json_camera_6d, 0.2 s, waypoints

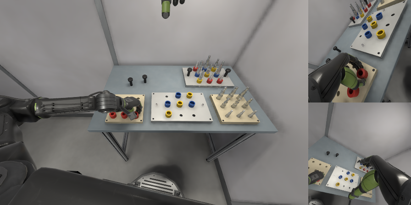R 33 -217 250, 0 63 77, 18 -76 62, 96, tips 15 -12 123, 21 106 124, 4 106 125, -13 107 122, -28 104 102. L -99 61 608, 1 63 78, -55 66 -52, 30, tips 15 -21 125, 24 -66 126, 7 -66 126, -10 -40 66, -22 -39 60. Base. Camera 551, 0 -63 -77
{"right": {"position": [0.033, -0.217, 0.250], "rotation": [-0.983, -0.141, 0.115, 0.182, -0.760, 0.624], "gripper": 0.096, "thumb": [0.015, -0.012, 0.123], "index": [0.021, 0.106, 0.124], "middle": [0.004, 0.106, 0.125], "ring": [-0.013, 0.107, 0.122], "little": [-0.028, 0.104, 0.102]}, "left": {"position": [-0.099, 0.061, 0.608], "rotation": [0.836, 0.422, -0.349, -0.548, 0.655, -0.520], "gripper": 0.030, "thumb": [0.015, -0.021, 0.125], "index": [0.024, -0.066, 0.126], "middle": [0.007, -0.066, 0.126], "ring": [-0.010, -0.040, 0.066], "little": [-0.022, -0.039, 0.060]}, "base": [0.000, 0.000, 0.000]}

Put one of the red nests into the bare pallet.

{"right": {"position": [0.033, -0.217, 0.249], "rotation": [-0.983, -0.141, 0.115, 0.182, -0.760, 0.624], "gripper": 0.096, "thumb": [0.015, -0.012, 0.123], "index": [0.021, 0.106, 0.124], "middle": [0.004, 0.106, 0.125], "ring": [-0.013, 0.107, 0.122], "little": [-0.028, 0.104, 0.102]}, "left": {"position": [-0.099, 0.050, 0.596], "rotation": [0.836, 0.423, -0.349, -0.548, 0.656, -0.519], "gripper": 0.013, "thumb": [0.016, -0.036, 0.122], "index": [0.023, -0.062, 0.125], "middle": [0.006, -0.059, 0.124], "ring": [-0.010, -0.040, 0.063], "little": [-0.021, -0.039, 0.057]}, "base": [0.000, 0.000, 0.000]}
